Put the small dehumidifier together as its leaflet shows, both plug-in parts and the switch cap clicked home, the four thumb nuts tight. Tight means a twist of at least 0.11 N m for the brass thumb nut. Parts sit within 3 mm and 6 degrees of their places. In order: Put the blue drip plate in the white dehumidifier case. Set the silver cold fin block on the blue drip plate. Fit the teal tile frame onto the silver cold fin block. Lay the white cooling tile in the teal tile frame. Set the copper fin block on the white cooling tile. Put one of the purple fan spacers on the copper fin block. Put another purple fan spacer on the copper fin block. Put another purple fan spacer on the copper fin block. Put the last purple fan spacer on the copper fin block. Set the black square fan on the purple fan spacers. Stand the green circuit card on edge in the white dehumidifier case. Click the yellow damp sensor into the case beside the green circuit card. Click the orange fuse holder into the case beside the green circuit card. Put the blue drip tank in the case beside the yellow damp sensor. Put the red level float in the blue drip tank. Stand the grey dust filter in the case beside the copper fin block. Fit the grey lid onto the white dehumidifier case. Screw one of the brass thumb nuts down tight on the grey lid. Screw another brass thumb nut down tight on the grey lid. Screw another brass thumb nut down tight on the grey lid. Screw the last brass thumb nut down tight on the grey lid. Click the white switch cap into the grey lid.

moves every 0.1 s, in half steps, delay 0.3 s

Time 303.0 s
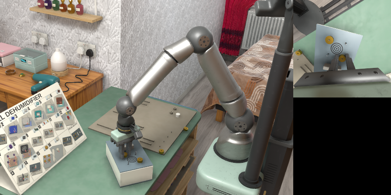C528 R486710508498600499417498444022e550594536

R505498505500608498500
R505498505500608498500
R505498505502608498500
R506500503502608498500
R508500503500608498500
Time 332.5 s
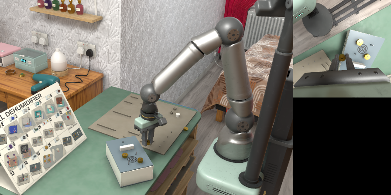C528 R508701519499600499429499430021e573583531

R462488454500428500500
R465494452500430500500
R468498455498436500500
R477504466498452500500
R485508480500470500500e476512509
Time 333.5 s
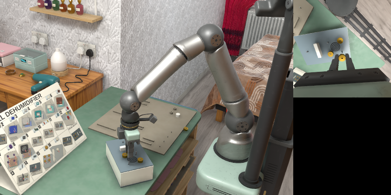C528 R491699499500600499532499405021e558589530

R500500500
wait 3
R502518500
R502532498
R500530498
R498522500
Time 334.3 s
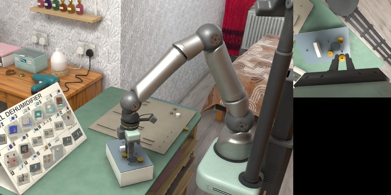C528 R491699498500600499534499406021e557589531

R500516502
R500512502
R500512500
R500514500
R500516500
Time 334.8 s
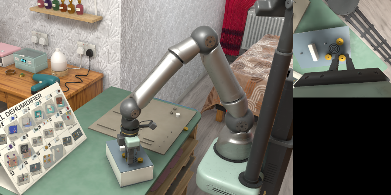C528 R491706498500600499534499406021e554592531

R502516500
hold
R500506500500506498500
R500506500500544498500
R500506500500586500500
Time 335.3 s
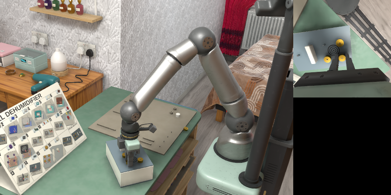C528 R491709498500600499533499406021e552593530

R500506500500606500500
R500506500500608500500
R500506500500608500500
R502506500500608500500
R502506502500608500500
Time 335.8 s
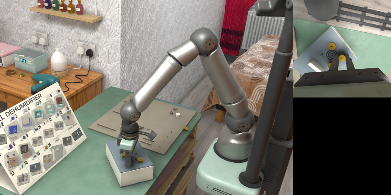C528 R491709498499600499470498405021e552592527

R502506502500610500500
R502506502500610500500
R502506502500608500500
R502506502500608498500
R502506500500608498500e507504469
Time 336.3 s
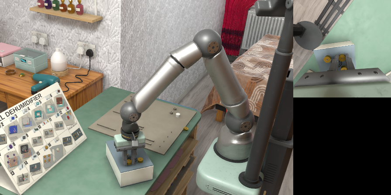C528 R491710497498600499403498477021e555592521

R502506500500608500500
R502506500500608500500
R502506500500608500500
R502504500500608498500
R502504500498608498500e505506468
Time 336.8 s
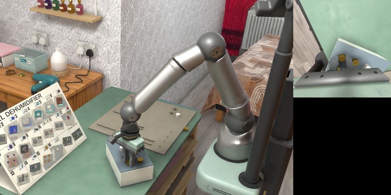C528 R490710497498600501430498571021e557592514

R502504500500608500500
R502504500500608500500
R502504500500610500500
R502504500500610500500
R502506500500608500500
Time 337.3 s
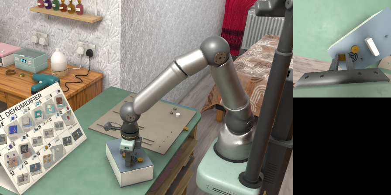C528 R490710498500600502525498597021e559593506

R502506500500608500500e506512462
R500504498500608500500
R500504498500608500500
R500504498498608500500
R500504500500608500500e509520457
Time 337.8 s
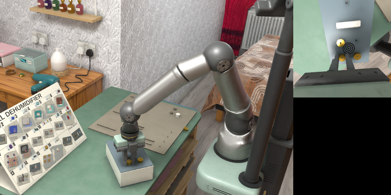C528 R490710499501600501596499528021e561595498

R500504500500610500500
R500504500500610500500
R500504500500608500500
R500504500500608500500
R500504500500600500500
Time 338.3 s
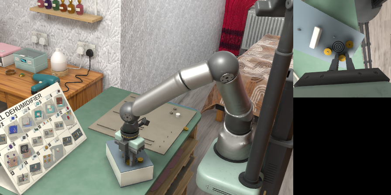C528 R491710499501600499573498432021e563599487

R500504500500562500500
R500504500500522500500
hold
hold
R500504500500500500514
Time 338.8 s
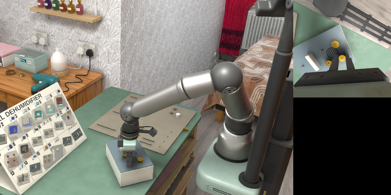C528 R491710498500600498504498400021e565604478

R500504500500500500508
hold
hold
R500500500500476500500e500498502
R500500498500434500500
R500500498500404500500
